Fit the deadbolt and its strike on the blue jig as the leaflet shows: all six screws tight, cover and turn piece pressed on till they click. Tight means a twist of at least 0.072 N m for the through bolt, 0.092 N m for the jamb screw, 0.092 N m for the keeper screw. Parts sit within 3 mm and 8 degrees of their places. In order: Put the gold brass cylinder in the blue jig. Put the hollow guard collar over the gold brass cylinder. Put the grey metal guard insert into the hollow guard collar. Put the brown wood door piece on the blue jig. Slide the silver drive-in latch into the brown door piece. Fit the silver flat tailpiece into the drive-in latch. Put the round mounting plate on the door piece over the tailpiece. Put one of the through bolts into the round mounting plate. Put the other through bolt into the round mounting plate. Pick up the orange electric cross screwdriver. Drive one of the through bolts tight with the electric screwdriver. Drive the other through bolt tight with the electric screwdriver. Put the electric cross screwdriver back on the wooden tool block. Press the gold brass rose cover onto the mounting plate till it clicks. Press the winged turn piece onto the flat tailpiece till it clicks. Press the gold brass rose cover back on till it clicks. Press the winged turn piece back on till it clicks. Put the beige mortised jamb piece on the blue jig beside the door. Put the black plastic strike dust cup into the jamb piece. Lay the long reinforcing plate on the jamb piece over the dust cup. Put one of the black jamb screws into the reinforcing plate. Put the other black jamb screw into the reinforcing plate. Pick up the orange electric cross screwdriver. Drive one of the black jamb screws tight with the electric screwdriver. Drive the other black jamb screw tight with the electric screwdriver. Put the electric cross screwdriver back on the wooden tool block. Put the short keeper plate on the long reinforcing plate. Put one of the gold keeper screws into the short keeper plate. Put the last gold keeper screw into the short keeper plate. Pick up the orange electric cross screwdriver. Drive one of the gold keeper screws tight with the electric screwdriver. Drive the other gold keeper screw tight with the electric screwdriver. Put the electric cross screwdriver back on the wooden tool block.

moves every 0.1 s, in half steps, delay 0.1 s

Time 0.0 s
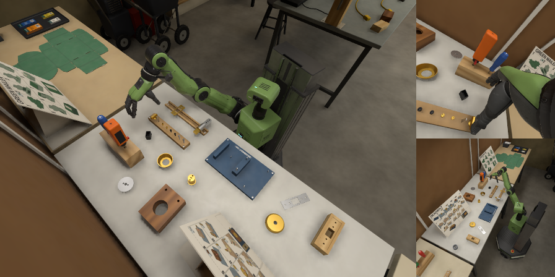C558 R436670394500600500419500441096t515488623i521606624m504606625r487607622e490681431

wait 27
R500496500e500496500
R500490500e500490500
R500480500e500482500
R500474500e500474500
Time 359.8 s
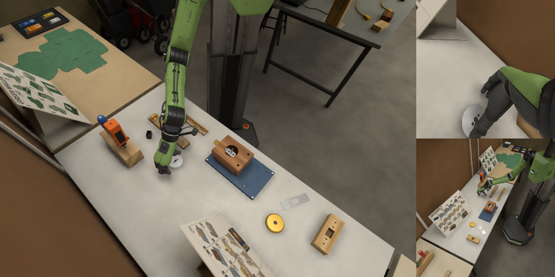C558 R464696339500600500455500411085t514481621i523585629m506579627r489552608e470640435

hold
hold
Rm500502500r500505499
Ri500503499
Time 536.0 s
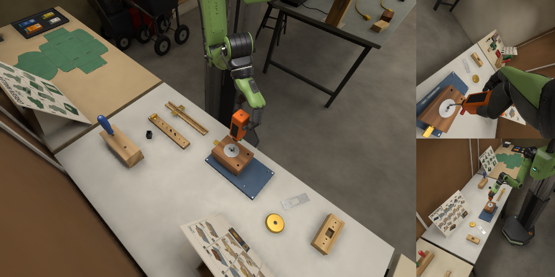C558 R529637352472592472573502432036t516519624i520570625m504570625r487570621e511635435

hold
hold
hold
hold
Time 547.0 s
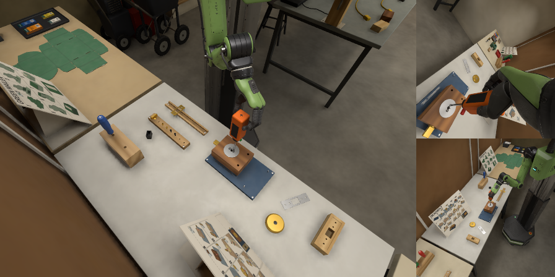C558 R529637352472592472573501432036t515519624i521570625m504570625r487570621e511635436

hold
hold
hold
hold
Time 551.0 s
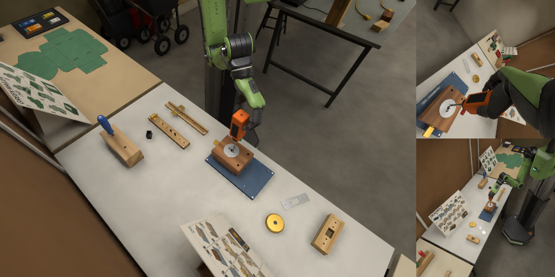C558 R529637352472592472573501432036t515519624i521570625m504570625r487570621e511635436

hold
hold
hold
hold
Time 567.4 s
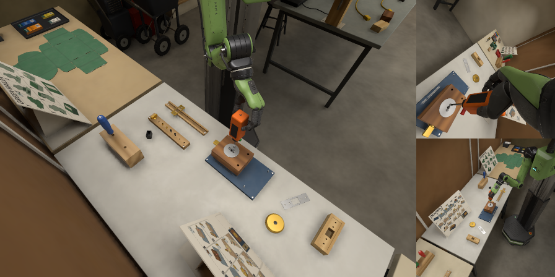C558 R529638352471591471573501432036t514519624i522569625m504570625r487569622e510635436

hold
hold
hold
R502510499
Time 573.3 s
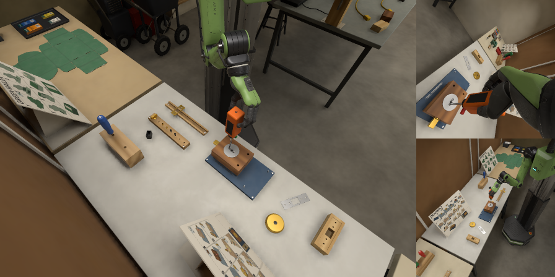C558 R525637355469591473571503430036t514519624i521570625m504570625r488570621e508636436

hold
hold
hold
hold
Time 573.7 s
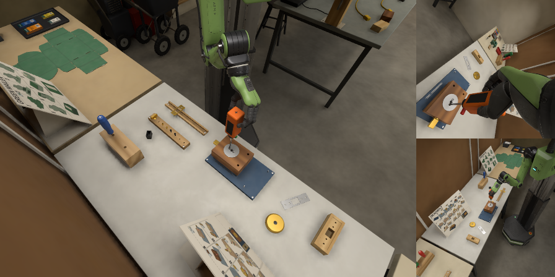C558 R525637355469591473571503430036t514519624i521570625m504570625r488570621e508636437

Rt503537488r500495499
hold
hold
hold
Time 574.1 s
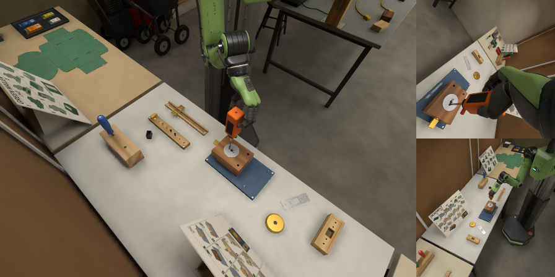C558 R525637355469591473571503430036t514519624i521570625m504570625r487570621e508636437

hold
hold
hold
hold
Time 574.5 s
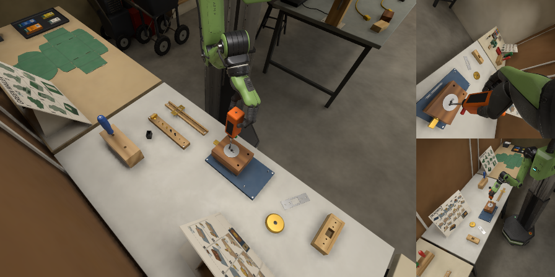C558 R525637355469591473571503430036t514519624i521570625m504570625r487570621e508636437

hold
hold
hold
Rt504537488r501494498
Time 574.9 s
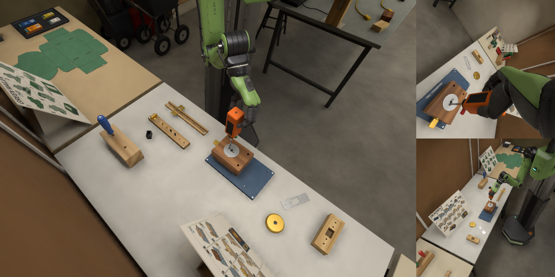C558 R525637355469591473571503430036t514519624i521570625m504570625r487570621e508636437

hold
hold
hold
hold
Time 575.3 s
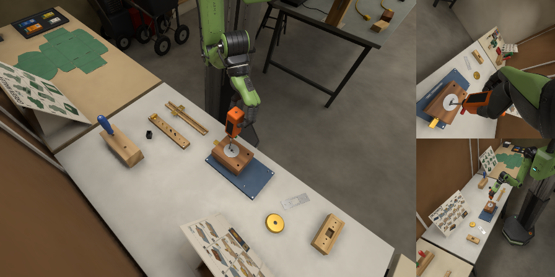C558 R525637355469591473571504430036t515519624i521570625m504570625r488569621e508636437

hold
hold
hold
hold
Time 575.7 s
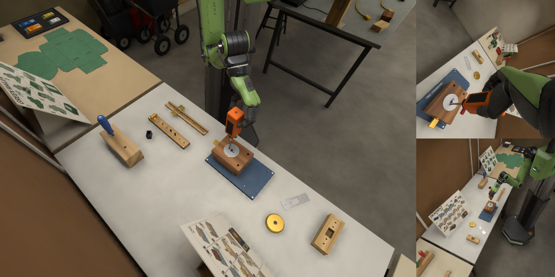C558 R525637355469591474571504430036t515519624i521570625m504570625r488569621e508636437

hold
hold
hold
hold
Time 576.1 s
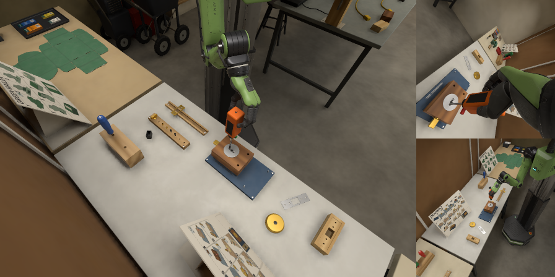C558 R525637355469591474571504430036t515519624i521570625m504570625r488569621e508636437

hold
hold
hold
Rt504537488r500496499
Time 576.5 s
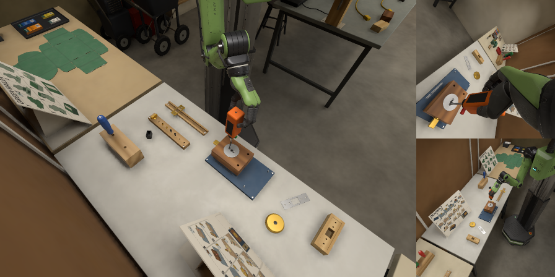C558 R525637355469591474571504430036t515519624i521570625m504570625r488569621e508636437

hold
hold
hold
hold
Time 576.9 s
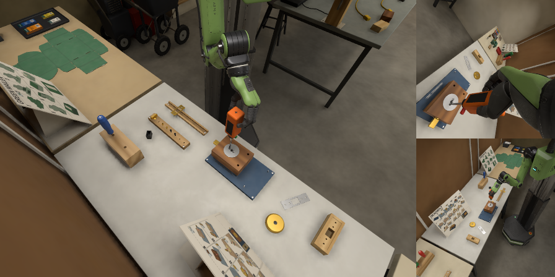C558 R525637355469591474571504430036t516519624i521570625m505570625r488569621e508636437

hold
R500504500
hold
hold
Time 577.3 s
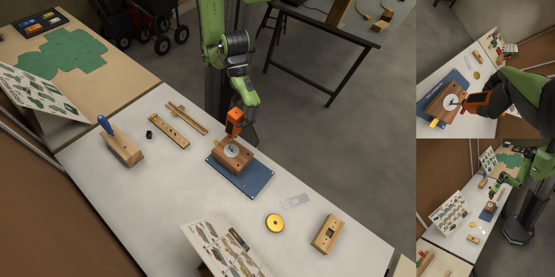C558 R525637355469591474571504430036t516519624i521570625m505570625r488569621e508636437

hold
hold
R498504501
hold
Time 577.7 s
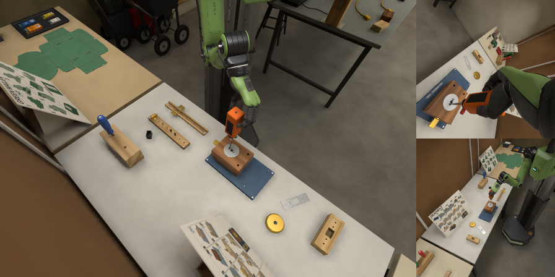C558 R525637355469591474571504430036t516519624i521570625m505570625r488569621e508636437

R500504500
hold
hold
hold
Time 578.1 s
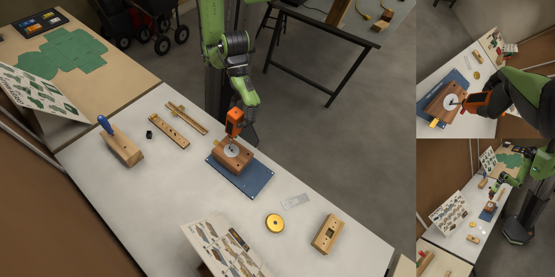C558 R525637355469591474571504430036t516519624i521570625m505570625r488569621e508636437

hold
hold
hold
hold
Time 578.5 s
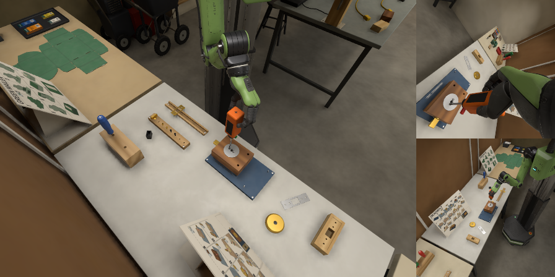C558 R525637355469591474571504430036t516519624i521570625m505570625r488569621e508636437

hold
hold
R500506500
hold
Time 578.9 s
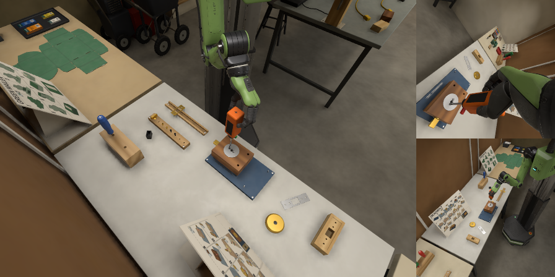C558 R525637355469591474571504430036t516519624i521570625m505570625r488569621e508636437

hold
hold
hold
hold
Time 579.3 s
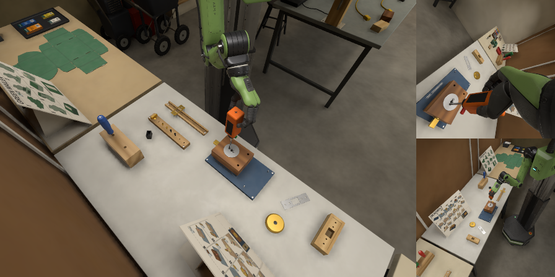C558 R525637355469591473571504430036t516519624i521570625m505570625r488569621e508636437

hold
hold
hold
hold
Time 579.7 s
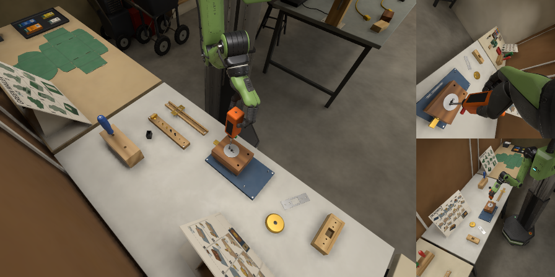C558 R525637355469591474571504430036t516519624i521570625m505570625r488569621e508636437

R499504498
hold
hold
R500504500
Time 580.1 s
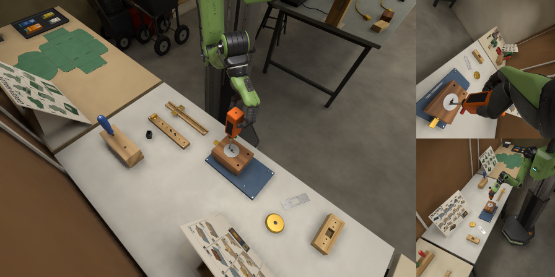C558 R525637355469591474571504430036t516519624i521570625m505570625r488569621e508636437

hold
hold
hold
hold
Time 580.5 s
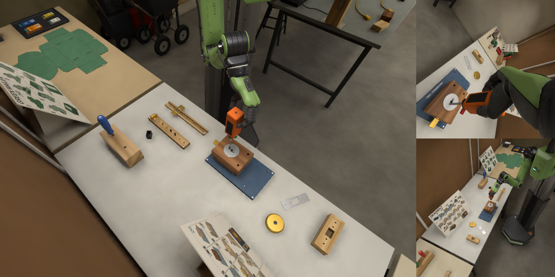C558 R525637355469591474571504430036t516519624i521570625m505570625r488569621e508636437

R499504498
hold
hold
R500504500
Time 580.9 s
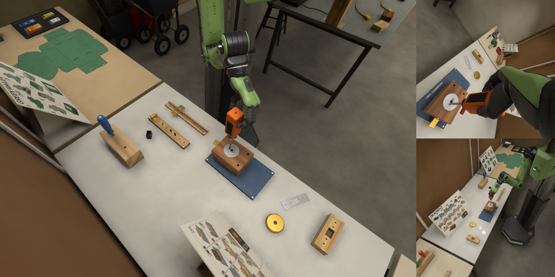C558 R525637354469591474571504430036t516519624i521570625m505570625r488569621e508636437

hold
hold
R500506500
hold
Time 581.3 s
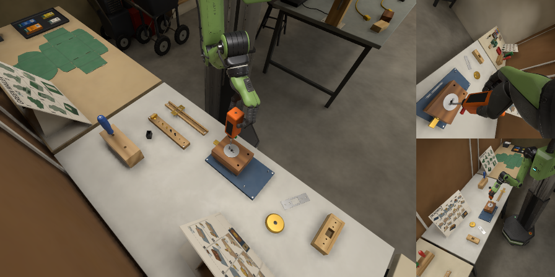C558 R525637355469591474571504430036t516519624i521570625m505570625r488569621e508636437

hold
hold
hold
hold
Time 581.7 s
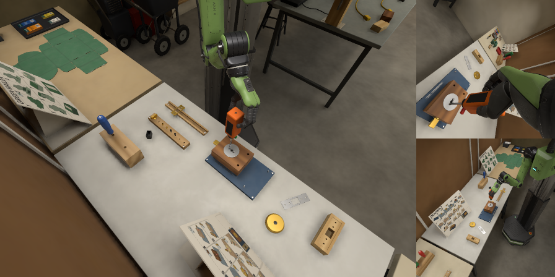C558 R525637355469591474571504430036t516519624i521570625m505570625r488569621e508636437

hold
hold
hold
hold
